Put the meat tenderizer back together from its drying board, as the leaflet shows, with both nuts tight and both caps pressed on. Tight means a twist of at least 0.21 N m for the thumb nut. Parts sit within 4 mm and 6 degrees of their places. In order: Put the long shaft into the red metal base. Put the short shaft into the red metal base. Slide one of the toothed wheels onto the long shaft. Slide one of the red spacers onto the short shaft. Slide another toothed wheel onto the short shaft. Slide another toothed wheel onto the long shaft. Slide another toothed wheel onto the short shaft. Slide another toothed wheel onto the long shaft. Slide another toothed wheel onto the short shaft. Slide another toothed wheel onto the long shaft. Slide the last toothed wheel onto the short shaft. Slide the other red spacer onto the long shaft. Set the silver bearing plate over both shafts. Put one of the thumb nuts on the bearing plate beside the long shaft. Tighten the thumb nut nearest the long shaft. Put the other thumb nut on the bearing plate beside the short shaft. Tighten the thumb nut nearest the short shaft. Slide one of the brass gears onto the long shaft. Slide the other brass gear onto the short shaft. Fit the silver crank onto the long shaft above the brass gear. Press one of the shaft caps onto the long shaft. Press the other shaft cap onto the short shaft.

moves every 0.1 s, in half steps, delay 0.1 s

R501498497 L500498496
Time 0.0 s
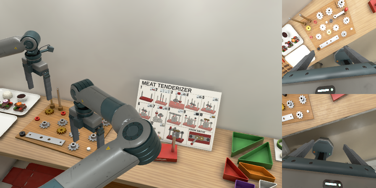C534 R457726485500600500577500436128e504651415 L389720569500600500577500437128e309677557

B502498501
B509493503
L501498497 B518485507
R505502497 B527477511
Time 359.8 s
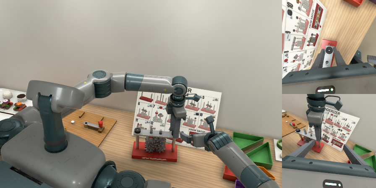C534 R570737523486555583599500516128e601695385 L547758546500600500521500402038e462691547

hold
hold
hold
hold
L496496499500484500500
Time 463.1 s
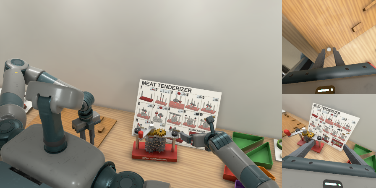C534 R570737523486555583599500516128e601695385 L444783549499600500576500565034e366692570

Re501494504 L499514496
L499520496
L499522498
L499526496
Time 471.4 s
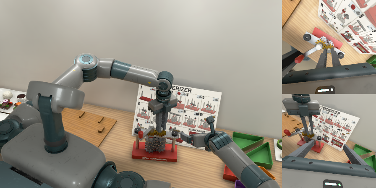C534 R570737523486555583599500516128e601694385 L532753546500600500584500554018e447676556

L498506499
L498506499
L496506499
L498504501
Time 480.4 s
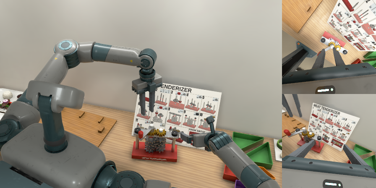C534 R570737523486555583599500516128e601694385 L513728547504600495584499554034e426663562

L399454510e399486519
L406458511493500498500
L421462507493500498500
L435466505
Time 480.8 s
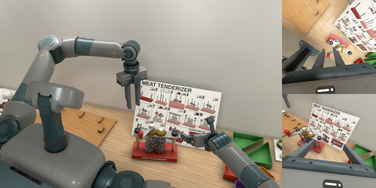C534 R570737523486555583599500516128e601694385 L498721549506599492584499554034e409660566

L453474504496500499500
L468482502
L480490501
hold
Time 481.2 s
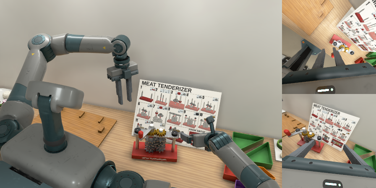C534 R570737523486555583599500516128e601694385 L489717550507599489584500554034e400660567

hold
hold
hold
R497490490 L488498493499500498540
R499484480 L476498488499500498540
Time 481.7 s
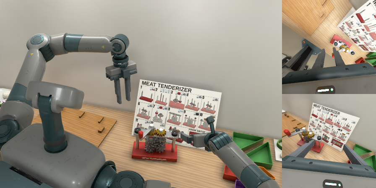C534 R570737523486555583599500516128e601694385 L488716550507599489584500554034e400659567

R500474463 L457498478499500498540
R502464446 L443498472500500500540
R507456432 L431496467500500500540e444496500
R511450425 L424496464500500500516
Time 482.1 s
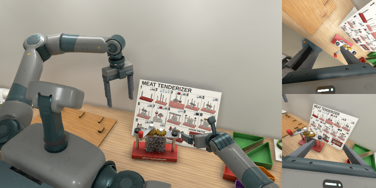C534 R570734518486555583599500516128e600694380 L484716548508599489584500554112e395660567

R512448422 L418496464
R510448423 L416498465
R505454434500500500500 L425498468
R501470456 L437498473
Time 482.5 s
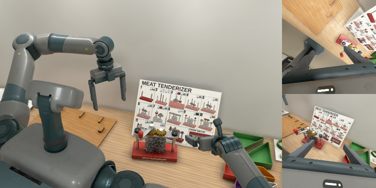C534 R573727507487555583599500516128e596694367 L472716542508599489584499554128e384659567

L458498482
hold
hold
hold
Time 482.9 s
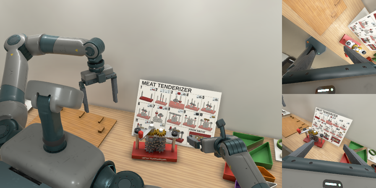C534 R573723501487555583599500516128e593695361 L464716539508599489584499554128e377660566

R498496499
hold
hold
hold
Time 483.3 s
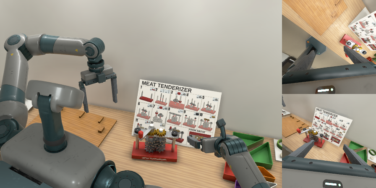C534 R573723501486555583599500516128e593695361 L464716539507599489584500554128e377660566

hold
hold
hold
hold
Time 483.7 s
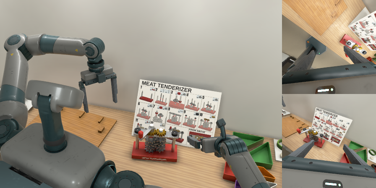C534 R573723501486555583599500516128e593695361 L464716539507599489584500554128e377660566

hold
hold
hold
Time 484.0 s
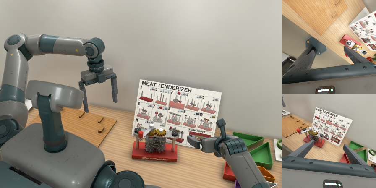C534 R573723501486555583599500516128e593695361 L464716539507599489584500554128e377660566

hold
hold
hold
hold
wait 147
done
